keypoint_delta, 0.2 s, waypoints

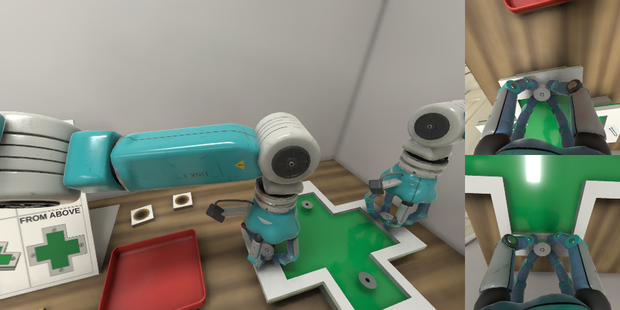R 332 330 285, 0 100 0, 46 0 89, 25, tips 0 -20 123, 20 0 123, 0 19 122, -19 0 123. L 62 328 209, 0 100 1, -77 -1 63, 25, tips 0 19 123, 19 0 123, 0 -19 122, -19 0 122. Base. Head 22 31. Camera 398, 0 52 85, 100 0 0

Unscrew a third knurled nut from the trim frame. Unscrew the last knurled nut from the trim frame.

R500500500478500508522500490t500496500i505500500m500504500r495500500 L500500500513499521489499477t500505500i506500500m500493500r496500500 B500500500
